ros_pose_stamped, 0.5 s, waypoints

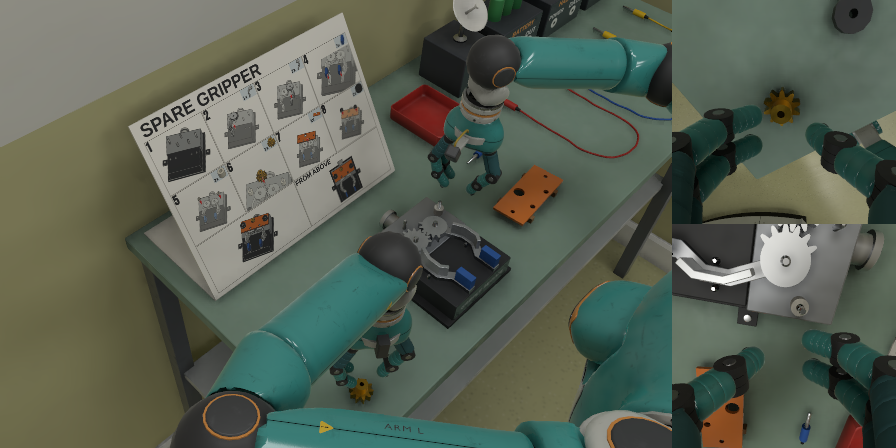R 488 -158 113, 4 0 -100, 97 24 4, 25, tips 0 -22 146, 12 20 147, -12 20 147. L 372 179 65, 3 3 -100, -58 -81 -4, 29, tips 0 24 146, 12 -23 147, -12 -23 147. Base. Camera 79 566 915, 45 -48 -75, -71 -71 3
right_pose: {position: {x: 0.4876, y: -0.1580, z: 0.1129}, orientation: {x: 0.616, y: 0.788, z: 0.014, w: 0.015}}
right_gripper: {position: 0.0251}
right_thumb: {thumb_x: 0.0000, thumb_y: -0.0221, thumb_z: 0.1458}
right_index: {index_x: 0.0115, index_y: 0.0201, index_z: 0.1468}
right_middle: {middle_x: -0.0115, middle_y: 0.0201, middle_z: 0.1470}
left_pose: {position: {x: 0.3716, y: 0.1786, z: 0.0646}, orientation: {x: -0.951, y: 0.308, z: -0.007, w: 0.021}}
left_gripper: {position: 0.0291}
left_thumb: {thumb_x: 0.0000, thumb_y: 0.0236, thumb_z: 0.1460}
left_index: {index_x: 0.0115, index_y: -0.0227, index_z: 0.1469}
left_middle: {middle_x: -0.0115, middle_y: -0.0226, middle_z: 0.1471}
base: {forward: 0.0000, left: 0.0000, turn_left: 0.000}

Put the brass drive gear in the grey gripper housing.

right_pose: {position: {x: 0.4523, y: -0.2521, z: 0.1289}, orientation: {x: 0.216, y: 0.976, z: 0.003, w: 0.006}}
right_gripper: {position: 0.0242}
right_thumb: {thumb_x: 0.0000, thumb_y: -0.0211, thumb_z: 0.1459}
right_index: {index_x: 0.0115, index_y: 0.0203, index_z: 0.1468}
right_middle: {middle_x: -0.0115, middle_y: 0.0200, middle_z: 0.1471}
left_pose: {position: {x: 0.3728, y: 0.1808, z: 0.0289}, orientation: {x: -0.951, y: 0.308, z: -0.008, w: 0.021}}
left_gripper: {position: 0.0292}
left_thumb: {thumb_x: 0.0000, thumb_y: 0.0236, thumb_z: 0.1459}
left_index: {index_x: 0.0115, index_y: -0.0228, index_z: 0.1469}
left_middle: {middle_x: -0.0115, middle_y: -0.0227, middle_z: 0.1471}
base: {forward: 0.0001, left: -0.0001, turn_left: 0.000}
